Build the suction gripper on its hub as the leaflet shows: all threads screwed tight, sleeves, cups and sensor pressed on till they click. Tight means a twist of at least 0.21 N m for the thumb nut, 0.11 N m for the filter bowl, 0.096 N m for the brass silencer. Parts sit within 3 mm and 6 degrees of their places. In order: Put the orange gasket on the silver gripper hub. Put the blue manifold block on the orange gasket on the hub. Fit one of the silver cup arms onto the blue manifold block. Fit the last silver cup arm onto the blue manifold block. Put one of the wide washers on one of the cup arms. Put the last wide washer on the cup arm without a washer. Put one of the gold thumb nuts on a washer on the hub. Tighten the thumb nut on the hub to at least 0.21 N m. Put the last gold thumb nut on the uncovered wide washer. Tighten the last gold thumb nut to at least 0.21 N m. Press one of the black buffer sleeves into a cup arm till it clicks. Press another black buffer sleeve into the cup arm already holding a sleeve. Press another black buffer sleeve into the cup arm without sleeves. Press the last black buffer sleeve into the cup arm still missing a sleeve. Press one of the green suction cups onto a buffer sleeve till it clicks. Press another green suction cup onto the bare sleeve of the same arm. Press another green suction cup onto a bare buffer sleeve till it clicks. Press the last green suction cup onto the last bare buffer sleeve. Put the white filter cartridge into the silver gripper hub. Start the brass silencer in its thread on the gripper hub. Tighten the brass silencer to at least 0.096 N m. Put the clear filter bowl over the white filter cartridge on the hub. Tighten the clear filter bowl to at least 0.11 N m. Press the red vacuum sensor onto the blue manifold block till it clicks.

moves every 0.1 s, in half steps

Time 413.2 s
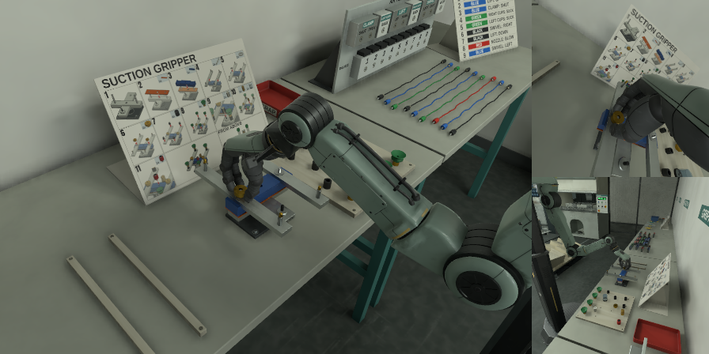C538 R492644416496600503443495582026t520531649i531576651m508576651r487548580e583618348

R498502496500568500500t500512498i499496498m500495497r500500499
R501502497500570500500t502525494i498491496m499490495r500500496
R502500499501572497500t503534489i497486494m499484492
R503500501501578497500t504527491i497487495m499485493r500500496
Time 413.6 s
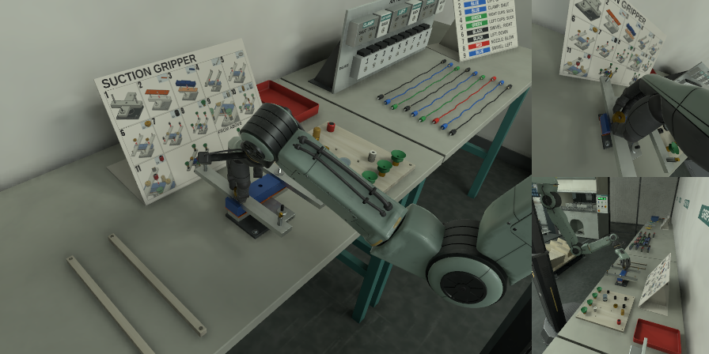C538 R491645416497600504492496600020t517536648i531574649m508576650r487548577e574615348

R503500501501584497500t507527491i497487495m499484493r500500497
R503498501499574498500t510529490m499483493r500500497
R504498498499552498500m498482492r500500497
R507498496499532498500r500501497
